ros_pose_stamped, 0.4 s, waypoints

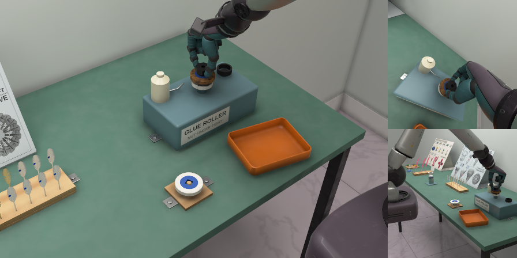R 612 65 141, 0 0 -100, 99 11 0, 15, tips 15 26 124, 15 68 125, 7 45 63, -10 42 56, -22 42 51. Camera -166 581 791, 63 -41 -66, -51 -86 4
pose: {position: {x: 0.6121, y: 0.0645, z: 0.1412}, orientation: {x: -0.668, y: -0.744, z: 0.002, w: 0.002}}
gripper: {position: 0.0151}
thumb: {thumb_x: 0.0151, thumb_y: 0.0262, thumb_z: 0.1242}
index: {index_x: 0.0146, index_y: 0.0676, index_z: 0.1252}
middle: {middle_x: 0.0067, middle_y: 0.0450, middle_z: 0.0631}
ring: {ring_x: -0.0104, ring_y: 0.0423, ring_z: 0.0561}
little: {little_x: -0.0218, little_y: 0.0417, little_z: 0.0513}

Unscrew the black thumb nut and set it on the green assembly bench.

pose: {position: {x: 0.6123, y: 0.0642, z: 0.1415}, orientation: {x: -0.637, y: -0.771, z: 0.003, w: 0.002}}
gripper: {position: 0.0000}
thumb: {thumb_x: 0.0174, thumb_y: 0.0533, thumb_z: 0.1151}
index: {index_x: 0.0191, index_y: 0.0401, index_z: 0.1153}
middle: {middle_x: 0.0067, middle_y: 0.0451, middle_z: 0.0630}
ring: {ring_x: -0.0107, ring_y: 0.0426, ring_z: 0.0558}
little: {little_x: -0.0213, little_y: 0.0413, little_z: 0.0520}
